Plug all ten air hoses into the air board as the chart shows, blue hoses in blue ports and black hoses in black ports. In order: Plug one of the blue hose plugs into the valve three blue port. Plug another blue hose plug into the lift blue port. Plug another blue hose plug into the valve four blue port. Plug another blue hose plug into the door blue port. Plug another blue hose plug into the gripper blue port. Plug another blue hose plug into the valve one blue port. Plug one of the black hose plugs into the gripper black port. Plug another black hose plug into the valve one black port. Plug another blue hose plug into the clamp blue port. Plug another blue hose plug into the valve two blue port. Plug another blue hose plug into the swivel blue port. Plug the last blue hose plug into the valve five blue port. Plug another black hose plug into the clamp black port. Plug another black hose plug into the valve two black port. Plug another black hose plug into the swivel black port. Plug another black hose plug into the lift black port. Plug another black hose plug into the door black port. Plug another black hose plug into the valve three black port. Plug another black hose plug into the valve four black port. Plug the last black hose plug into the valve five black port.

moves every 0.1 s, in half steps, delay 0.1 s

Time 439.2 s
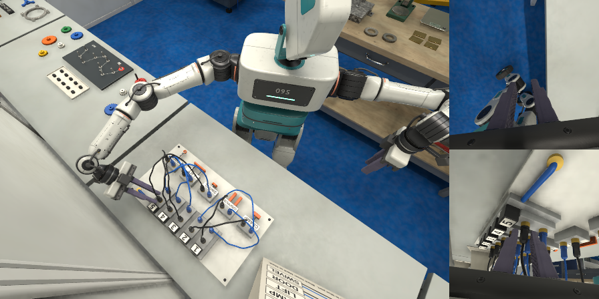C561 R438714319570569480528499596022e430659396 L628684335493600506440500420028e689643374

R465466521501508503500
R457464533502512505500
R450464547503516508500e477472566
R447466559503520508500 Le500498500
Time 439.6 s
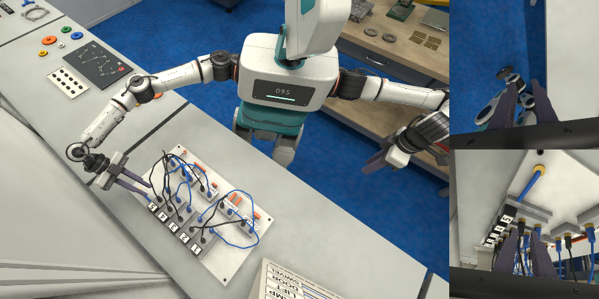C561 R429706326565572475537499593022e426654406 L628684335493600506440500420028e689642374

R449470569505520509500e479480590
R454474571505520509508
R462470575505518509500
R465474581506518510518
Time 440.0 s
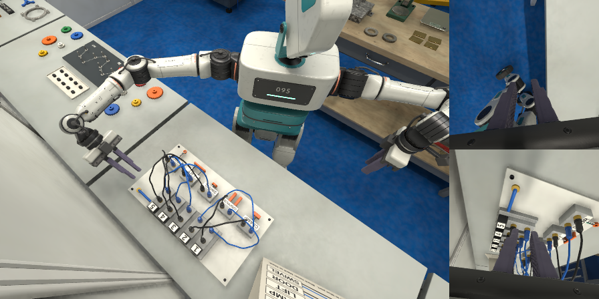C561 R419701339556576468550500587022e422651421 L628684335493600506440500420028e689642374

R474470581506518510500
R484472579506518510526e509510582
R493478579509518509500
R497482581510518507509
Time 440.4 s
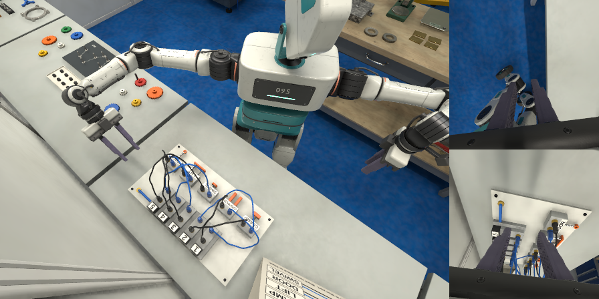C561 R414694360543583464563500578050e424652446 L628684335493600506440500420028e689643374

R499484584507516508500e522514573
R505484587507516508509 Le500498500
R510488585510516507500e531518568
R515494583508514506508
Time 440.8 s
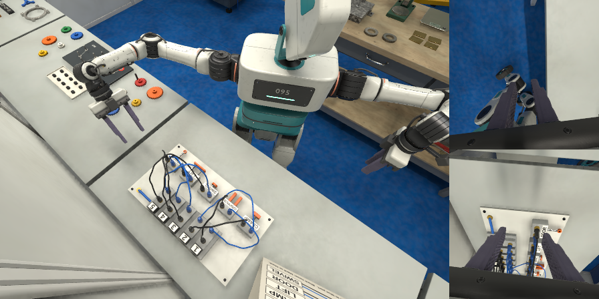C561 R414691376534587464572501569068e429653460 L628684335493600506440500420028e689643374

R524500583509514504500
R533498587509514504504e547516567
R539498584509514504500e554508568
R545498577509514504500
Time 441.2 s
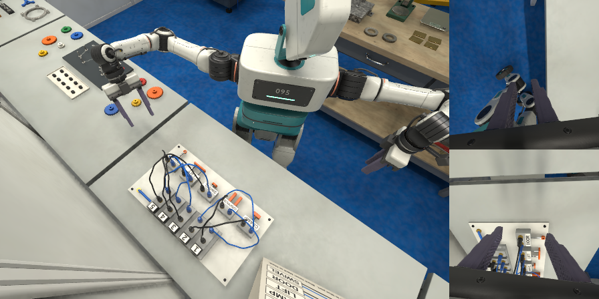C561 R421690397524591466581501559080e441658479 L628684335493600506440500420028e689643374

R544498570509512504500
R537500560508508502500
R527502544504506500500
R516502526503504499500
